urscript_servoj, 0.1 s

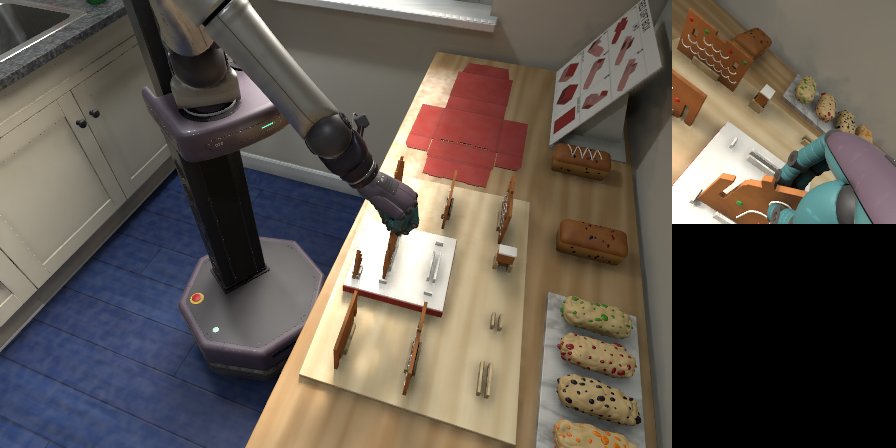R joints 21 38 37 114 32 -1 -66, 531 151 978, 5 3 -100, 80 60 6, 1, tips 15 39 124, 23 55 124, 6 55 124, -10 43 56, -22 41 51. Torso joints 755. Base. Camera 930 -264 1612, -55 38 -74, 58 81 -1
servoj([0.3593, 0.6604, 0.6425, 1.9831, 0.5545, -0.0199, -1.1466])
rq_move(252)
set_thumb([0.015, 0.039, 0.124])
set_index([0.023, 0.055, 0.124])
set_middle([0.006, 0.055, 0.124])
set_ring([-0.010, 0.043, 0.056])
set_little([-0.022, 0.041, 0.051])
set_torso([0.755])
set_base([0.000, 0.000, 0.0000])

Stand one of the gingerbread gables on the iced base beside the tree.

servoj([0.3775, 0.6923, 0.6694, 1.9921, 0.5364, -0.0655, -1.1554])
rq_move(255)
set_thumb([0.015, 0.055, 0.117])
set_index([0.022, 0.048, 0.122])
set_middle([0.006, 0.047, 0.121])
set_little([-0.021, 0.041, 0.051])
